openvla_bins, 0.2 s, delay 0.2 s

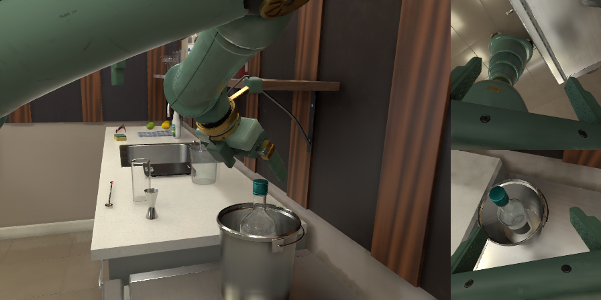R 52 31 641, 46 59 66, 74 16 -65, 110. L -243 -132 633, -2 98 21, 89 12 -44, 110. Camera 502, 2 -98 -21

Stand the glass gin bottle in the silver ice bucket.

done
